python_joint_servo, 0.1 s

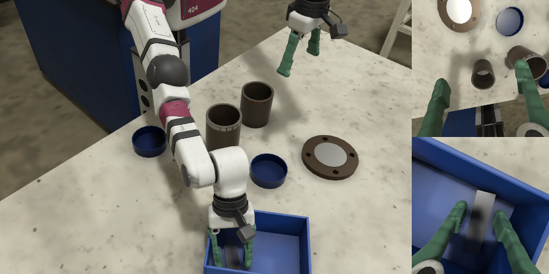R joints 65 39 10 -160 58 20, 646 -451 28, 37 -27 -89, -68 -74 -6, 42. L joints 109 -4 13 -155 112 -148, 501 -89 266, 0 0 -100, 0 -100 0, 100. Torso joints 753. Camera 838 -738 749, -48 50 -73, 71 70 1
right.servo_j([1.136, 0.687, 0.178, -2.800, 1.005, 0.354])
right.gripper.move(0.042)
left.servo_j([1.902, -0.077, 0.221, -2.709, 1.954, -2.584])
left.gripper.move(0.100)
torso.move(0.753)

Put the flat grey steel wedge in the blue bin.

right.servo_j([1.074, 0.699, 0.340, -2.792, 1.124, 0.406])
right.gripper.move(0.082)
left.servo_j([1.898, -0.079, 0.233, -2.709, 1.961, -2.579])
